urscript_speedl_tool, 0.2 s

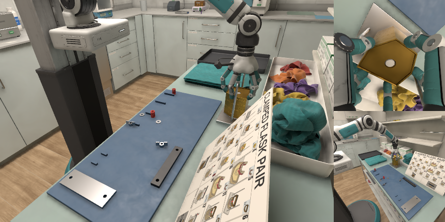R 277 378 713, 2 100 -2, 73 0 68, 85, tips 0 -51 146, 49 -16 146, 30 41 146, -33 38 146, -49 -13 146. Base. Camera 496, -2 54 84, 100 4 0

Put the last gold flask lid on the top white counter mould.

speedl(in_tool([0.000, -0.001, -0.002, 0.00, 0.00, 0.00]), a=5)
rq_move(115)
set_thumb([0.000, -0.030, 0.005])
set_index([0.050, -0.012, 0.008])
set_middle([0.033, 0.033, 0.008])
set_ring([-0.033, 0.025, 0.008])
set_little([-0.048, 0.010, 0.008])
set_base([0.000, 0.000, 0.00])
